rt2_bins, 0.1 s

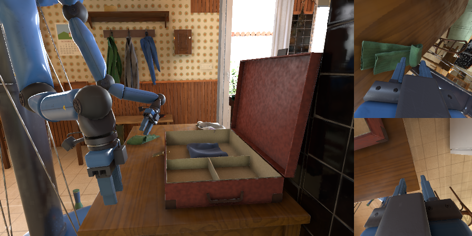R 382 -461 99, 9 -1 -100, -5 -100 0, 40. L 387 165 56, -40 -62 -68, -36 -58 73, 38. Base. Camera 518 -887 388, 5 97 -24, 100 -6 -2

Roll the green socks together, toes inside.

0 128 128 128 128 128 128 146 127 127 132 140 121 129 120 128 128 128
